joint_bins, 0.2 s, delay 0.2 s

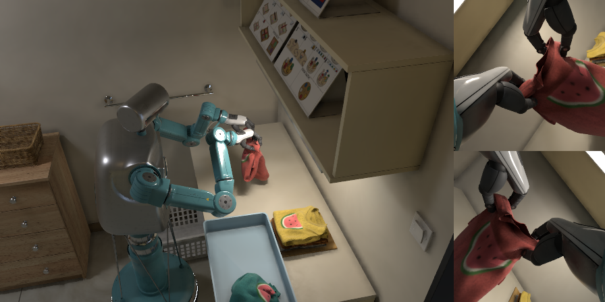R joints 74 11 -53 115 13 -96 40, 559 -3 288, 50 0 -87, 81 34 47, 2, tips 16 42 122, 21 58 124, 4 59 124. L joints 56 17 -28 126 15 -96 20, 560 121 278, 49 0 -87, -83 31 -47, 1, tips 16 -42 123, 21 -58 125, 4 -58 125. Torso joints 262. Base. Camera 177 -1434 1378, 14 79 -60, 98 -20 -3

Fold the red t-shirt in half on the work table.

128 128 128 128 128 128 128 0 128 128 128 128 128 128 128 128 128 128 128 128 128 128 128 128 0 128 128 128 128 128 128 128 128 128 128 128 128 128
